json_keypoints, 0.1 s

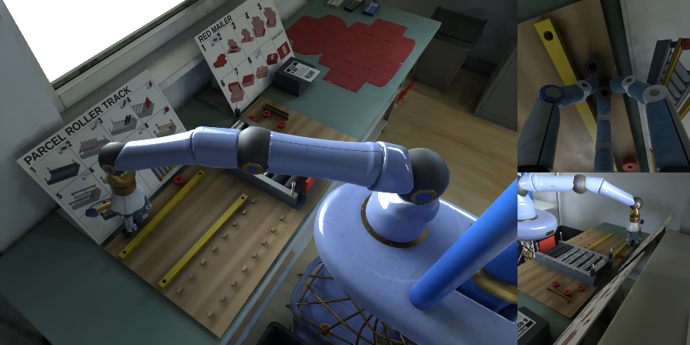R 645 339 35, 4 12 -99, 70 -71 -6, 17, tips 0 -16 147, 15 9 146, -14 8 147. Base. Camera 78 549 900, 35 -50 -79, -82 -57 0
{"arm": {"points": [640.5, 324.7, 153.8, 632.0, 352.0, 35.8, 657.8, 326.0, 33.7], "thumb": [0.0, -15.5, 147.0], "index": [14.8, 8.8, 146.5], "middle": [-13.9, 8.3, 146.8]}, "base": [0.0, 0.0, 0.000]}

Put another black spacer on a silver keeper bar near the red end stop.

{"arm": {"points": [640.5, 324.7, 153.8, 637.9, 346.1, 35.4, 651.9, 331.9, 34.2], "thumb": [0.0, -10.1, 145.0], "index": [10.4, 5.8, 144.5], "middle": [-8.6, 5.4, 144.4]}}
